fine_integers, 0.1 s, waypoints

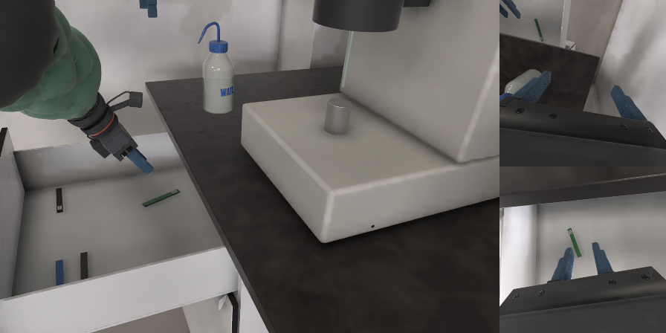R 737 71 790, 55 9 -83, 17 -99 0, 34. L 820 356 1060, 0 0 -100, 0 100 0, 110. Camera 653 -688 1234, 35 78 -52, 92 -38 5
73735,7126,78983,-29517,-2534,-8952,3446,81972,35591,105963,-8,-31396,4,11000

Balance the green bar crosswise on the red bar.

74875,9907,71983,-28758,-4640,-8988,3446,81962,35584,106014,-4,-31406,-7,11000
